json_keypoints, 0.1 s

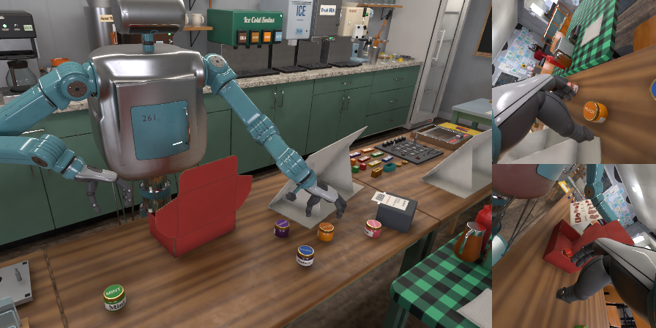R 317 -231 158, 16 11 -98, 17 98 13, 63, tips 15 8 125, 21 85 126, 4 86 126. L 602 346 95, -13 22 -97, -64 -76 -9, 79, tips 15 0 125, 21 -93 125, 4 -94 125. Base. Camera 1212 -382 706, -74 51 -44, 55 83 4
{"right": {"points": [297.3, -244.1, 275.7, 309.9, -272.0, 152.4, 324.3, -190.8, 163.6], "thumb": [15.4, 7.5, 124.7], "index": [21.4, 85.4, 125.7], "middle": [4.2, 86.0, 125.7]}, "left": {"points": [617.7, 318.9, 211.1, 570.2, 307.9, 90.8, 633.5, 383.2, 99.5], "thumb": [15.0, 0.2, 124.5], "index": [21.2, -93.5, 125.4], "middle": [4.0, -93.6, 125.2]}, "base": [0.0, 0.0, 0.000]}

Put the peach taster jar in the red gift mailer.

{"right": {"points": [297.5, -244.0, 275.6, 310.0, -272.0, 152.3, 324.4, -190.9, 163.4], "thumb": [15.3, 7.9, 124.7], "index": [21.3, 85.6, 125.7], "middle": [4.2, 86.2, 125.7]}, "left": {"points": [618.1, 320.6, 207.8, 571.2, 309.1, 87.4, 634.4, 384.5, 96.1], "thumb": [15.1, -0.6, 124.5], "index": [21.1, -93.7, 125.4], "middle": [4.1, -93.8, 125.2]}}
